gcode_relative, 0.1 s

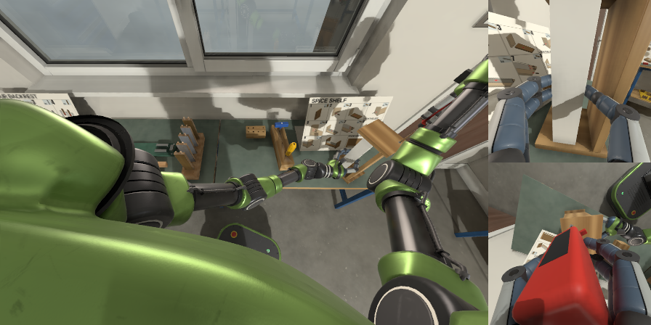R 696 -393 428, -1 0 -100, -79 61 1, 31, tips 0 -24 144, 12 28 146, -12 20 144. L 660 -297 149, 84 -54 0, -54 -84 0, 41, tips 0 28 144, 12 -31 147, -12 -30 146. Base. Camera 97 22 831, 43 19 -88, 40 -92 0

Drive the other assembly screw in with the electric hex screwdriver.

T1 G91 G1 X0.0 Y-0.1 Z6.4 A0.0 B0.0 C0.0 S16.3
T2 G91 G1 X0.0 Y0.0 Z0.0 A0.0 B0.0 C0.0 S26.5
